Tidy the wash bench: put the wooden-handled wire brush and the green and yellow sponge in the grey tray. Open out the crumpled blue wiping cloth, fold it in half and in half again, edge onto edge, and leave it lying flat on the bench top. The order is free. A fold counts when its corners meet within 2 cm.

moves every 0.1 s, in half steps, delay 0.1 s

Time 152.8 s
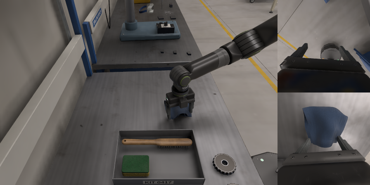C540 R539657393508600502598492521098e602583415 L647637222500600500432500573110e704586268

R514502504499500498505
R514502504
R511502503502500499500
hold
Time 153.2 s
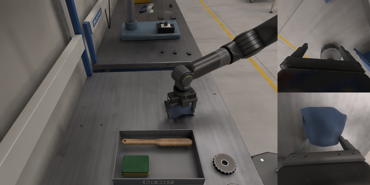C540 R540657393507600501598493521103e604585417 L647637222500600500432500573110e704586268

hold
R508502502
hold
hold
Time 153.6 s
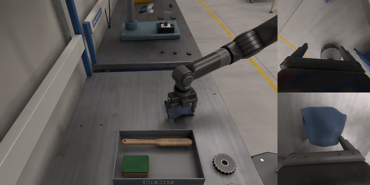C540 R540657393507600502598493521103e604585418 L646637222500600500432500573110e704586268

R508500502501500493503
R511496503502500487500
R508494502503500485500
R505492502503500485500
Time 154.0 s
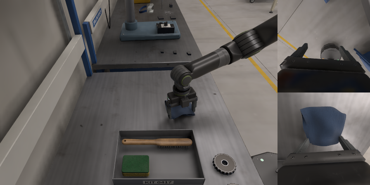C540 R541656394512599503597488521106e603584416 L647637222500600500432500573110e704586268

R507476501
R505460502501500497460
R491458509499502503460
R481468515499504507460
